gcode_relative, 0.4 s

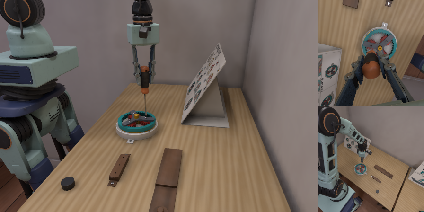R 403 60 215, 0 1 -100, -86 -51 0, 31. Base. Camera 600 -701 466, -17 89 -42, 98 19 -1

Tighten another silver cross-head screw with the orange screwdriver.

G91 G1 X-3.4 Y-1.3 Z-0.1 A0.1 B-0.1 C-46.7 S20.1
